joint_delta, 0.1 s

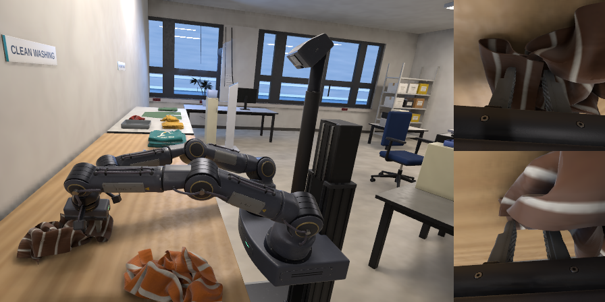R joints -16 78 7 24 -43 54 30, 799 -33 817, 58 -2 -82, 5 100 1, 32. L joints -8 70 -5 24 8 80 -86, 706 73 834, 8 -41 -91, 100 1 9, 32. Torso joints 377. Base. Camera 455 839 1318, -21 -94 -28, -98 19 7

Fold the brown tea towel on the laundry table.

R497509499488500507498490 L499492500517500491499490 B500500500
